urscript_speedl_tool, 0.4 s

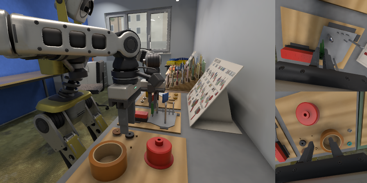R -31 200 341, 0 100 0, -29 0 -96, 44. L 65 261 610, 0 100 0, 96 0 -29, 11. Base. Camera 323, -1 30 95, 100 2 0

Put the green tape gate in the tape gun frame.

speedl(in_tool([0.000, 0.000, 0.000, 0.00, 0.00, 0.00]), a=5) # right
rq_move(152) # right
speedl(in_tool([0.000, 0.000, 0.026, 0.00, 0.00, 0.00]), a=5) # left
rq_move(255) # left
set_base([0.000, 0.000, 0.000])
